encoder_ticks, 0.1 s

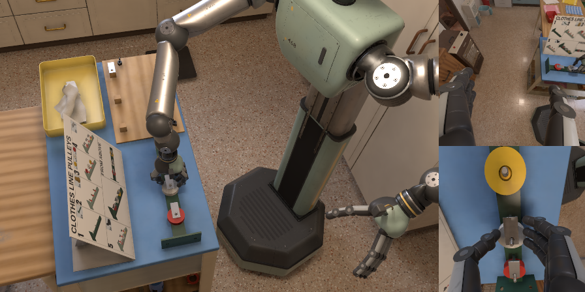R joints 68 17 -97 70 -69 -15 -18, 538 -83 57, 0 2 -100, -94 35 1, 38, tips 0 -29 145, 23 27 147, 0 27 147, -23 27 147. L joints 50 139 -61 138 -18 13 -173, 393 475 467, 72 -15 -68, -27 -96 -7, 126, tips 0 76 145, 23 -74 147, 0 -74 147, -23 -74 147. Torso joints 944. Base. Camera 912 602 1431, -36 -43 -83, -82 56 7
2821,2239,945,2845,1259,1882,1843,38,0,-29,145,23,27,147,0,27,147,-23,27,147,2611,3626,1352,3615,1841,2201,83,126,0,76,145,23,-74,147,0,-74,147,-23,-74,147,944,0,0,2048

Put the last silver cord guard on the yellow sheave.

2834,2250,955,2872,1239,1882,1859,38,0,-29,145,23,27,147,0,27,147,-23,27,147,2611,3627,1352,3615,1841,2201,83,126,0,76,145,23,-74,147,0,-74,147,-23,-74,147,944,0,0,2048
